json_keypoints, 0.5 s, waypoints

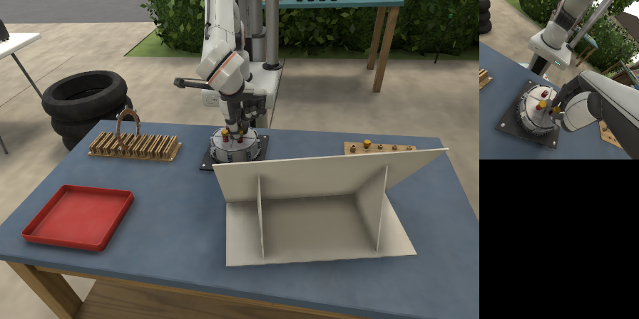R 553 129 106, 0 1 -100, -99 12 0, 13, tips 22 50 176, 33 85 178, 9 83 178, -14 57 92, -30 56 83. Base. Camera 1305 315 636, -75 -19 -64, -19 98 -7
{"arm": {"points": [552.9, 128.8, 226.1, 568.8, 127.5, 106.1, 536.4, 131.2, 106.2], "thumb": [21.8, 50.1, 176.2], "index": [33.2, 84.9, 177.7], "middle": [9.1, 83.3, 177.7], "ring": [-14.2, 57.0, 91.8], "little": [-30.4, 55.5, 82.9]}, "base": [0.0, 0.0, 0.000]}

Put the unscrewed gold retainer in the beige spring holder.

{"arm": {"points": [551.9, 131.8, 225.9, 557.5, 139.3, 105.9, 545.9, 123.0, 106.0], "thumb": [22.5, 62.0, 172.5], "index": [32.4, 80.2, 175.7], "middle": [9.1, 78.7, 174.9], "ring": [-14.0, 58.0, 83.6], "little": [-30.0, 57.6, 75.9]}, "base": [-0.1, 0.0, 0.000]}
